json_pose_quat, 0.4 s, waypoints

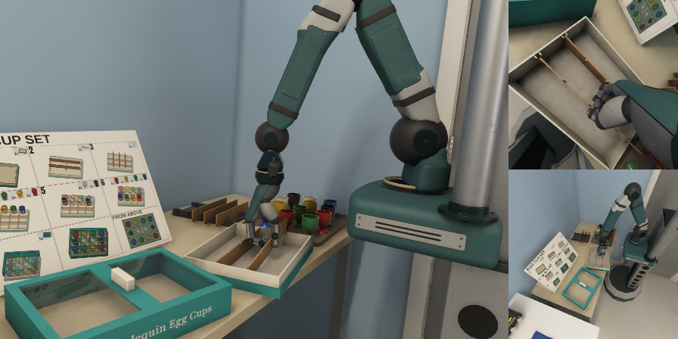R 303 139 48, -59 -14 -79, 77 18 -61, 0, tips 19 56 117, 23 60 96, 4 68 105. Base. Camera -95 908 354, 52 -84 -16, -84 -53 6
{"arm": {"position": [0.303, 0.139, 0.048], "rotation": [0.199, -0.587, -0.743, 0.253], "gripper": 0.000, "thumb": [0.019, 0.056, 0.117], "index": [0.023, 0.060, 0.096], "middle": [0.004, 0.068, 0.105]}, "base": [0.000, 0.000, 0.000]}

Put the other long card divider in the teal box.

{"arm": {"position": [0.302, 0.140, 0.050], "rotation": [0.208, -0.584, -0.737, 0.268], "thumb": [0.019, 0.061, 0.114], "index": [0.024, 0.061, 0.098], "middle": [0.004, 0.067, 0.104]}, "base": [0.000, 0.000, -0.001]}
